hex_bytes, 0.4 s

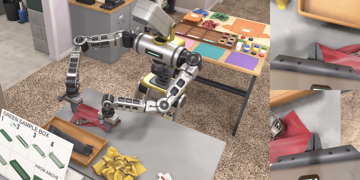R -316 1118 1281, 0 100 -1, -86 0 52, 2. L -97 1119 1125, 0 100 0, -86 0 52, 2. Base. Camera 1952, 3 59 80, 100 -5 0

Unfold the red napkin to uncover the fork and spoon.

7FF7FF7EC800800800FFF7F38027E0800800800FA0800800800
